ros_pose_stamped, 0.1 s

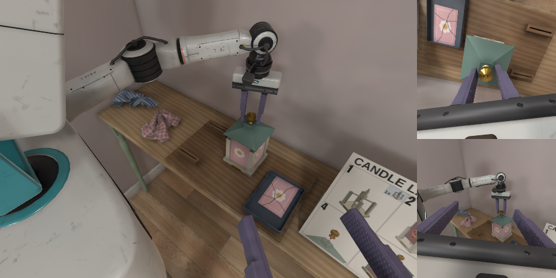R 278 -242 1265, 55 83 -7, 80 -55 -23, 128. L 601 69 1029, 0 0 -100, -48 88 0, 41. Base. Camera 140 -243 1519, 44 51 -74, 73 -68 -4
right_pose: {position: {x: 0.2783, y: -0.2425, z: 1.2655}, orientation: {x: -0.680, y: -0.269, z: -0.560, w: 0.390}}
right_gripper: {position: 0.1280}
left_pose: {position: {x: 0.6012, y: 0.0691, z: 1.0294}, orientation: {x: 0.248, y: -0.969, z: -0.002, w: 0.000}}
left_gripper: {position: 0.0409}
base: {forward: 0.0000, left: 0.0000, turn_left: 0.000}

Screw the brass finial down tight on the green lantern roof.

right_pose: {position: {x: 0.2783, y: -0.2424, z: 1.2655}, orientation: {x: -0.680, y: -0.269, z: -0.560, w: 0.390}}
left_pose: {position: {x: 0.6012, y: 0.0691, z: 1.0294}, orientation: {x: 0.468, y: -0.884, z: -0.001, w: 0.001}}
base: {forward: -0.0002, left: 0.0000, turn_left: 0.000}
